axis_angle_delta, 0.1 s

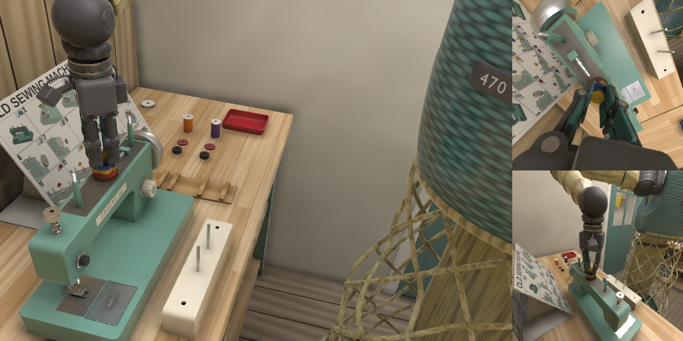R 542 -426 246, 0 0 -100, 1 100 0, 21. Base. Camera 634 266 694, -41 -70 -58, -89 45 9

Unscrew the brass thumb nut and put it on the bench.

position: 0.0 0.0 0.3; rotation: 0.00 0.00 1.00 24.5; gripper: 1.2
base: 0.0 0.0 0.0
